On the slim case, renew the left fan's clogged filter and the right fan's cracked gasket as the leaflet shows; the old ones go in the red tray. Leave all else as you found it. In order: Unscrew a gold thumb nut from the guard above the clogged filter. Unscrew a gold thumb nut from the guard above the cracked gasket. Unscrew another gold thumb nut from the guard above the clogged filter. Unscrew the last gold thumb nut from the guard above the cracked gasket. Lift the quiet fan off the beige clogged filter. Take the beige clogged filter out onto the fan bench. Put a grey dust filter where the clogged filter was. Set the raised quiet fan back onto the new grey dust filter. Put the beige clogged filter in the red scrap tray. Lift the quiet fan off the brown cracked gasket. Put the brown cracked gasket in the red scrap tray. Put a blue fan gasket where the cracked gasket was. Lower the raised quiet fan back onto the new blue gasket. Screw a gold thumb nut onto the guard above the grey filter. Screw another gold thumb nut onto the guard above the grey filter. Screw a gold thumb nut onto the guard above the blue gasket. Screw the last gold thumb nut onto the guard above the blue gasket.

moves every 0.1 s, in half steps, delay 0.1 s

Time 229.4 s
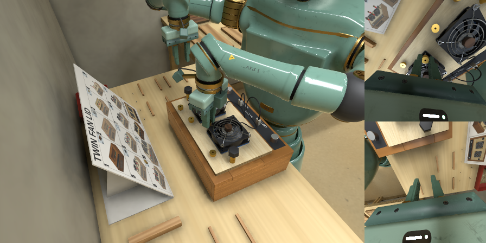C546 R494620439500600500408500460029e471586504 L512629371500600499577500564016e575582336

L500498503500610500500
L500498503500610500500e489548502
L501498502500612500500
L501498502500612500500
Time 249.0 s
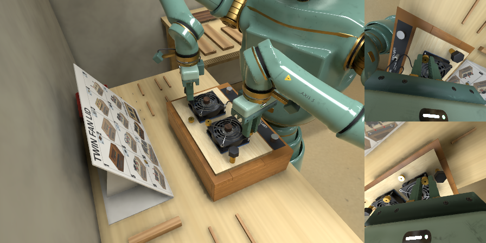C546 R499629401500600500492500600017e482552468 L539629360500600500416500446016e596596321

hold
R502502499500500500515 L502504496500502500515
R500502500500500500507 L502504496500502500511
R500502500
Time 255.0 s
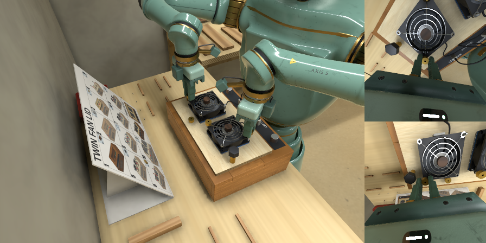C546 R499629401501600499529499404017e472573468 L539629360499600500571500570016e601575322

R497500500501614502500 L505498493499612498500
R497500500501612502500 L505498493497612500500
R498500501503612500500 L505498493497612500500
R498502501503614500500 L502498493497612500500e493544495
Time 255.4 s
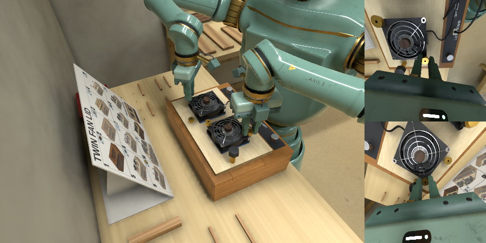C546 R499629401500600499448499415017e475564469 L539629361500600501600500493016e600584321

R498502501503612500500 L502498493498612501500
R498502501503612500500 L502498493498612501500
R498502501503612500500 L500498494498612501500
R497500500503610500500 L499500493498612501500
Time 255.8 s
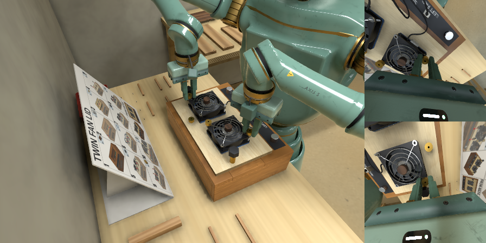C546 R499629401500600499401500483017e479556468 L540629360500600501561500420016e597593321

R497500500501612502500e517474495 L499500493498612501500e497520500
R497500500500614500500e509488498 L498500494498612501500e502504499
R498500501500612500500e503496500 L499500496498612501500e502500499
R500500500500612500500e500500500 L499500496498612501500e502500499
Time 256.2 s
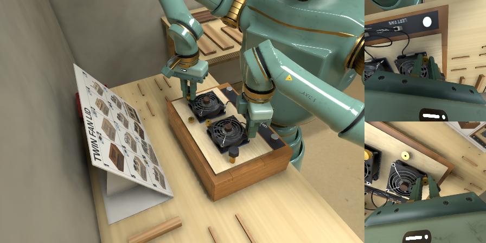C546 R499629401500600500422500563017e482552468 L540629360501600500481500402016e597595321

R500500500500612500500e500500500 L500500497500612500500e502502499
R500500500500602500500e497504500 L499500498500604500500
R500500500500562500500e494508500 L500500500500564500500e498512501
R500500500500522500500 L500500500500522500500
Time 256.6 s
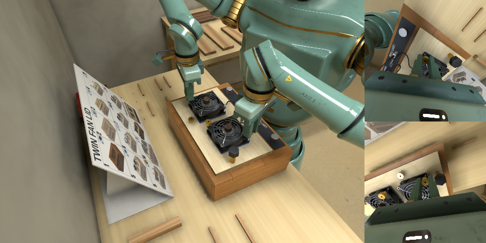C546 R499629401500600500488500599017e481553468 L540629360500600500418500443016e596597321

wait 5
L500500500
hold
hold
R500500500500500500514 L500500500500500500515
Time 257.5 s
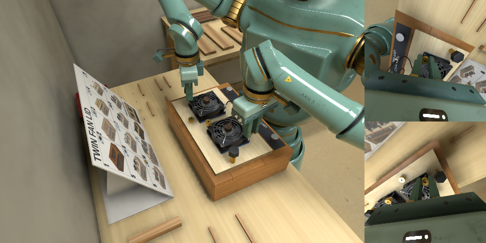C546 R499629401500600500492500600017e481553468 L540629360500600500415500447016e596597321

R500500500500500500507 L500500500500500500511
hold
hold
R501492502 L501498502500480500500
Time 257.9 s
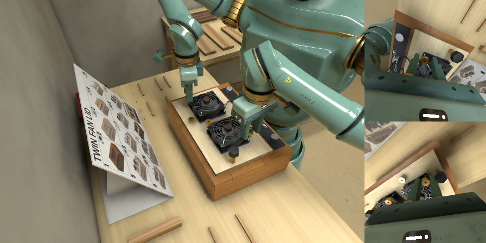C546 R499630401500600500492500600024e481553468 L540629360501600500415500447031e596597321

R501480502 L500500500500444500500
R500478500500474500500 L500500500501420502500
R501488502500430500500 L503498500501412502500
R501498502500400500500 L502498499500410500500
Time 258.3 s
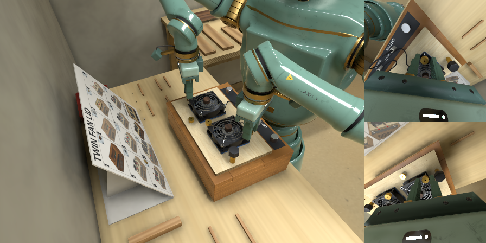C546 R499626401500600500468500595024e480554469 L540629360500600500454500411027e598591321

R500502500500390500500 L500498500500410500500
R500500500500390500500 L500498503500410500500
R500500500500390500500 L501498502500410500500
R501500502500388500500 L501498502500410500500
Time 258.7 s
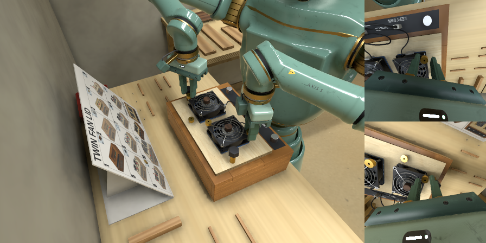C546 R499626401500600500408500540024e475564469 L540629360500600500522500402027e600583321

R503498500500388500500 L500498500500410500500
R503498500500390500500 L500498500500410500500
R503500500500390500500 L500498500500410500500
R501500502498390501500 L501498502500410500500
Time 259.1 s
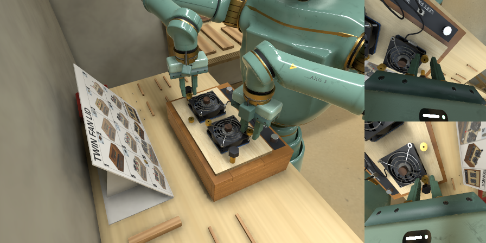C546 R499626401501600500409501458024e472572468 L539629360500600500579500438027e601575322

R501498502498388501500 L501498502500410500500
R501498502501388502500 L501498502500412500500
R502500499501390502500 L501498502500412500500
R502500499500390500500 L501498502500410500500
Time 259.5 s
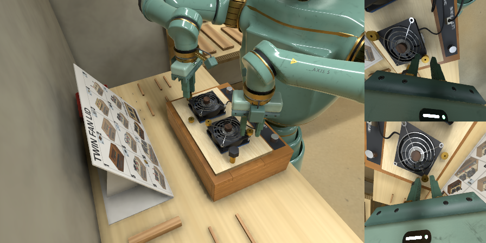C546 R499626401500600500472500404024e470580467 L539629360500600500600500502027e602568324

R501500502500390500500e494550490 L501498502500410500500
R501500502500390500500 L501498502500412500500
R500500500500390500500 L501500502500410500500
R500500500498390501500 L500500500500410500500
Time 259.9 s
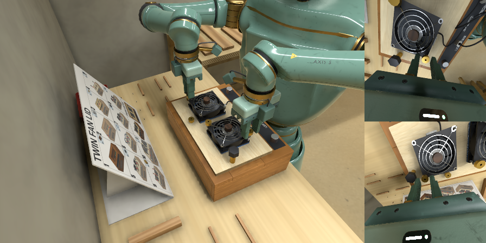C546 R499626401500600500553500415024e469590464 L539629360500600500576500565027e603560328

R501500502500390500500e500514497 L500498500500410500500
R500500500500390500500e500498500 L500498500500410500500
R500500500500388500500e500502500 L501498502500410500500
R501500502500388500500e500502500 L501500502500412500500
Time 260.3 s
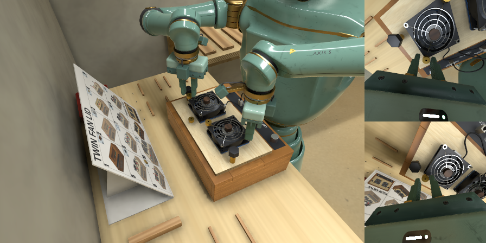C546 R499626401500600500599500484024e469592463 L539629360500600500517500599027e603553332

R501498502500390500500e498500501 L501498502500412500500e501482513
R501498502500390500500e500498503 L501498502500410500500e501496504
R501498502500390500500e500506500 L502500499500410500500e500500500
R501500502500416500500 L500500500500412500500e502500499
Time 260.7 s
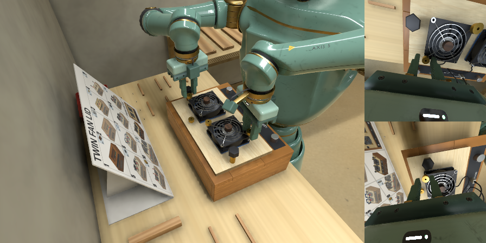C546 R499626401500600500578500563024e469593463 L539629359500600499451501587027e603550334

R501504502500460500500 L500498500500412500500e500500500
R501510502500490500500 L500498500500410500500e500500500
R501516502 L500498500500410500500e500500500
R501516502 L500498500498430501500e500504497
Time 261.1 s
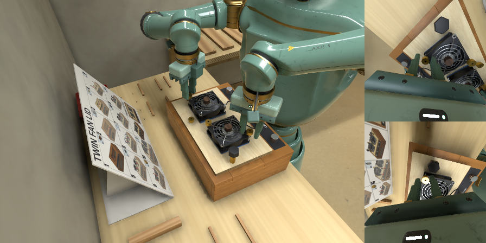C546 R499628401500600500565500576024e469596463 L539629359501600500407501536027e603550335

L500498500498466501500
hold
hold
R501498502500500500476 L501500502500502500472
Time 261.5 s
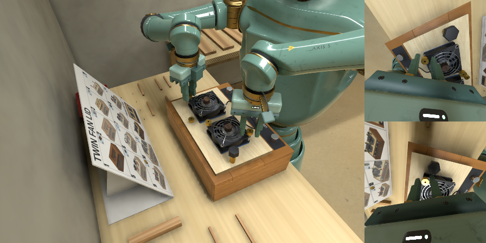C546 R499629401500600500565500576024e469597463 L539629359500600499402500522027e603550334

hold
hold
L501498502
R500500500500508500500 L501498502500508500500
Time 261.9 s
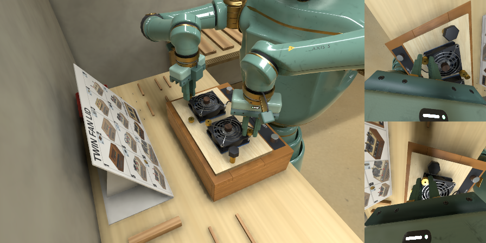C546 R499629401500600500565500576017e469597463 L539629359500600499403500522016e603550334

R500500500500546500500 L501498502500546500500
R500500500500588500500 L501498502500588500500
R500500500500608500500 L501498502500608500500
R500500500500612500500 L501498502502612499500
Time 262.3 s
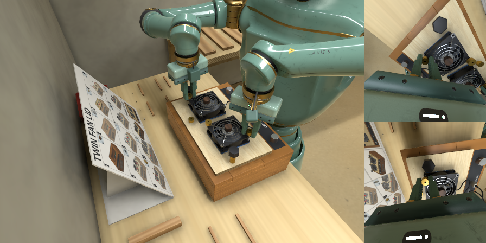C546 R499629401500600500595500530017e469591465 L539629360500600499429500570016e603557330

R499500498500612500500 L503498500502612499500
R499500498500612500500 L506498500502612499500
R499500498501612502500 L506498498500612500500
R499500498501610502500 L506498498500612500500
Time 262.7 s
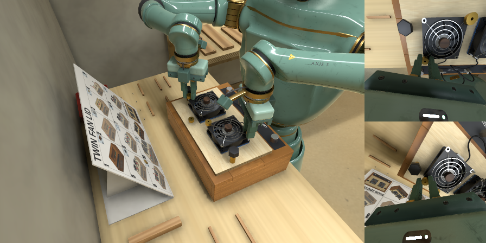C546 R499629401501600500586499449017e470582467 L539629360499600500505500600016e602567325

R499500498501612502500 L507500496499612498500
R499500498501612502500 L506500495499612498500
R499500498501612502500 L506500495499612498500
R499500498501612502500 L505500493499612498500
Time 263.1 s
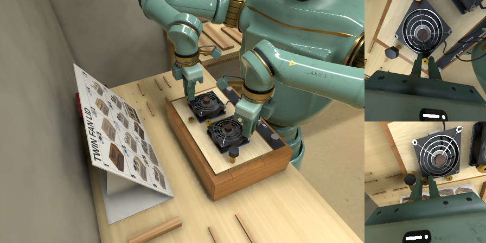C546 R499629401500600499518499402017e472574468 L539629361499600501579500562016e601576322

R499500498501612502500 L505500493497612500500
R500500500501612502500 L503498492497612500500
R500500500501610502500 L503498492497610500500
R500500500502612499500 L502498490498612501500
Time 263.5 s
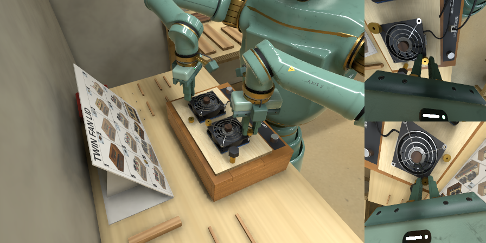C546 R499629401500600499438499421017e475565469 L539629361500600501598500482016e599585321

R500500500502612499500 L501498492498612501500
R500500500503612500500 L499498490498612501500e490546501
R500500500503612500500 L498498491498612501500
R500502500500608500500 L498498491497610503500e491528502
